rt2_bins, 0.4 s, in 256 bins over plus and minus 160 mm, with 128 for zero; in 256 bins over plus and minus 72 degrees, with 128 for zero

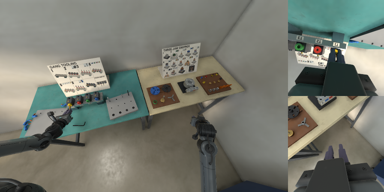R 531 -294 984, 61 -11 -79, -4 -99 11, 20. L 347 673 947, 75 43 -50, -50 87 0, 9. Base. Head 15 60. Camera 225 17 1675, 49 13 -86, 26 -97 0

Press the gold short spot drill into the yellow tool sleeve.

0 128 128 128 128 128 128 200 135 132 128 128 128 128 255 128 128 128 128 128
